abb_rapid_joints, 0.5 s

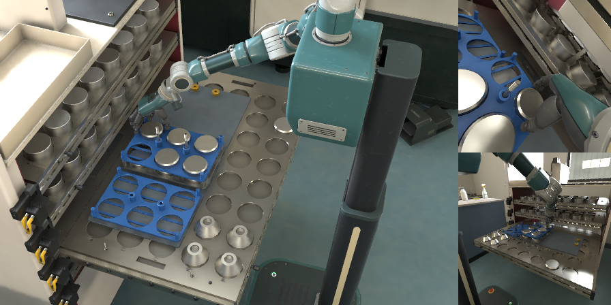R joints 32 38 -54 67 53 -31 -2, 594 -210 79, 2 0 -100, 92 40 2, 85, tips 15 -3 125, 24 97 126, 7 97 125, -10 40 63, -21 40 57. Torso joints 813. Base. Camera -23 999 1394, 19 -66 -73, -96 -29 1
MoveAbsJ [32.3,37.7,-53.9,67.2,52.7,-31.2,-1.8], vmax, fine, tool0;
g_MoveTo 85.1;
Set_thumb [14.9,-3.2,124.7];
Set_index [24.0,97.0,125.7];
Set_middle [6.5,96.7,125.4];
Set_ring [-9.9,40.0,62.5];
Set_little [-21.5,39.7,57.0];
Set_torso [813.1];
Set_base [0.0,0.0,0.0];

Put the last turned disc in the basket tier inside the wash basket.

MoveAbsJ [28.8,43.0,-52.2,77.1,45.4,-33.8,9.7], vmax, fine, tool0;
g_MoveTo 85.2;
Set_thumb [15.0,-2.5,124.7];
Set_index [23.9,97.5,125.7];
Set_middle [6.5,97.4,125.3];
Set_ring [-9.9,40.1,65.5];
Set_little [-20.7,38.7,60.1];
